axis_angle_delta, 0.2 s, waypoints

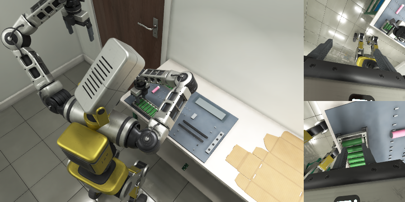R 390 0 57, 0 0 -100, 96 -27 0, 38. L 344 283 448, 0 0 -100, 0 -100 0, 110. Base. Camera -282 -384 1076, 54 25 -80, 44 -90 2

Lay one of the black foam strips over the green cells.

right position: -0.8 -4.4 0.9; rotation: -0.07 0.99 -0.12 0.2
left position: 0.0 -0.1 0.0
base: 0.0 0.0 0.0
